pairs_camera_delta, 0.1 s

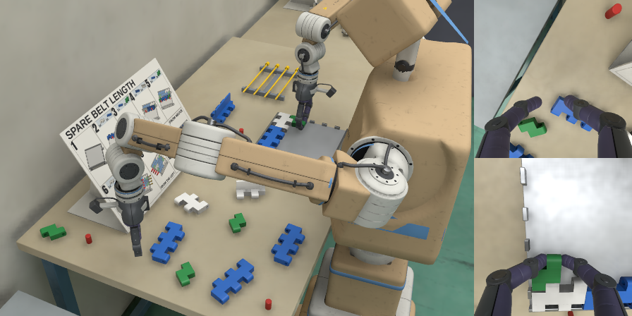R 200 -106 1614, -2 81 58, -43 52 -74, 14, tips 0 -14 144, 0 16 146. L -226 194 1206, 0 79 61, -19 -60 78, 29, tips 0 23 146, 0 -23 146. Base. Camera 1830, 0 -79 -61

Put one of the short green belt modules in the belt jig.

R: position x=+0 y=+0 z=+1 rotation rx=-0.1 ry=+0.0 rz=+0.0 grip=+5 thumb thumb_x=+0 thumb_y=-4 thumb_z=+0 index index_x=+0 index_y=+2 index_z=+0 | L: rotation rx=+0.1 ry=+0.0 rz=+0.0 grip=+1 thumb thumb_x=+0 thumb_y=+0 thumb_z=+0 index index_x=+0 index_y=+0 index_z=+0 | base forward=+0 left=+0 turn_left=+0.0
